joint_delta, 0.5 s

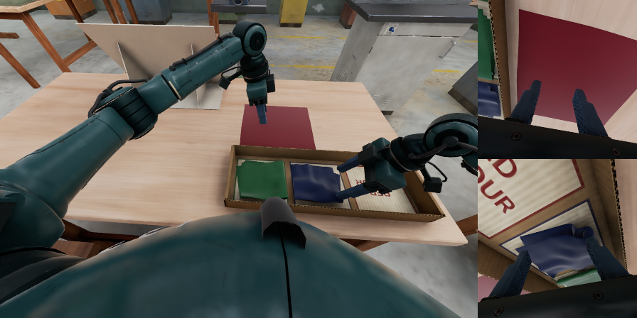R joints 58 68 -66 121 -89 70 148, 385 -207 44, 5 42 -91, -98 18 3, 76. L joints 74 12 -61 67 74 -94 -36, 559 18 89, 2 -25 -97, 100 9 0, 44. Torso joints 361. Base. Head 10 52. Camera 103 13 441, 61 11 -79, 17 -98 0

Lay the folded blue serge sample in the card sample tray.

R481507492504486480493500 L523463502341494529388500 B500500500 E499500
